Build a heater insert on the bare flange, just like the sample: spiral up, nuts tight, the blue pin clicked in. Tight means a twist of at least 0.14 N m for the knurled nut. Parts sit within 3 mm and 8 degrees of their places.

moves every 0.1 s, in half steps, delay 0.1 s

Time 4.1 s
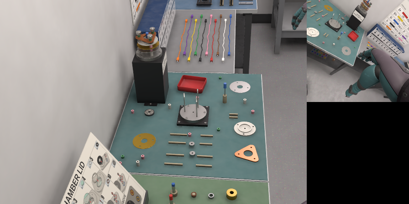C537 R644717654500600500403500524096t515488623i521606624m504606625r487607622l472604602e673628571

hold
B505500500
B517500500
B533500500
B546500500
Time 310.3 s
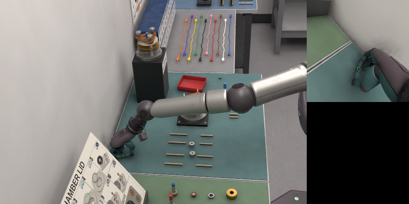C537 R446797562499600499401499488004t518532606i519559607m507544574r490540566l479540559e557724550

Rt500504500i500496500
Rt500500499i500499499
Rt500502498i500498498m500500498r500500498l500500498
Rt501503498i501497498m500500497r500500497
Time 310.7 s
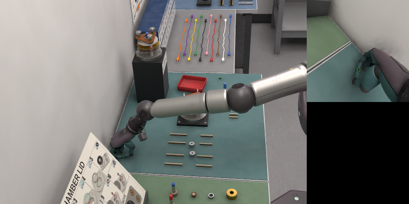C537 R446797562499600499401499488002t518533606i519558607m507544574r490540566l479540559e557724550

Rt501504499i501496499m500500497l501500497
R504500501m500500497r500500497
R504500501t500504499m500500497r500500497l501501498
Ri500496499m500500497l500500498
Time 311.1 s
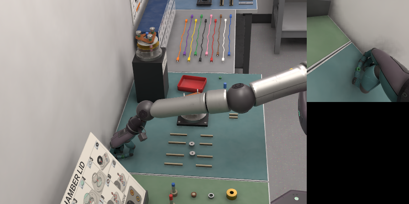C537 R446797562499600499401499488001t518534606i519557607m507544570r490540562l479540556e557724550

Rm500500497r500500497l500500498
hold
Rt500504498m500500497r500501497l500501498
hold
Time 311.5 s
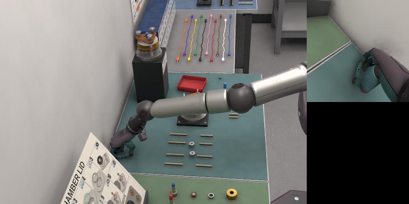C537 R446797562499600499401499488001t518534606i518557607m507544567r490540559l479540554e557724550

Rm500500497l500501498
Rm500501498r499501499
R504498501
R504494501
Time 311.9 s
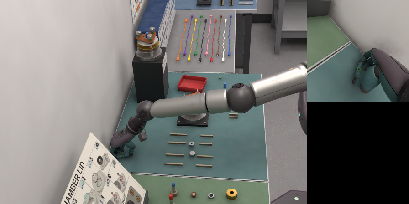C537 R446797562499600499401499488001t518534606i518557607m507545563r490542557l478541552e557724550

R504486501r500501499l500501499
R503476503
R507466505
R514458509
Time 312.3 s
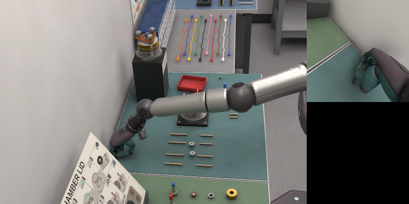C537 R446794563499600500401499488001t518534606i518557608m507545563r490542556l478542551e557722549

R525450520
R540446531
R552446544i501495498r500501500e513444464
R562448552500498500500e517444466
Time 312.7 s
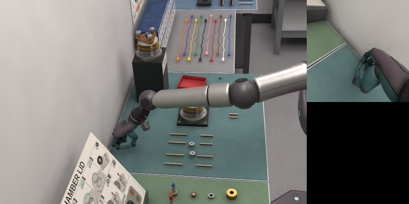C537 R451785567499600499401499489001t518534606i518557608m507545563r490543556l478542551e559712543

R566450554
R567450554
R567448554501498498500
R567446556
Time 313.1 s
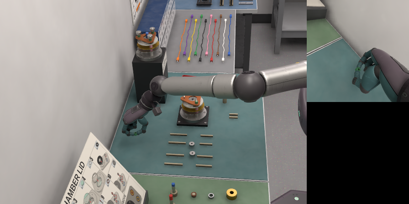C537 R463776577499600500401499487001t518534606i519557608m507545563r490543556l478542551e562701538

R565448556501496498500e512452496
R565448556e511456498
R565448556e513456500
R567452554500498500500e513454505
